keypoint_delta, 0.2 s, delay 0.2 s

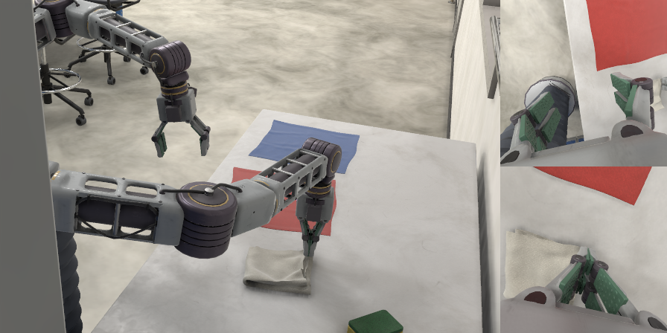R 184 849 1263, -1 100 0, 99 1 -12, 0. L -127 699 1433, 14 99 -1, 98 -14 -11, 95. Camera 889, 2 46 89, 100 -5 0

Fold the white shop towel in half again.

R490468471503500508497500492 L499500500
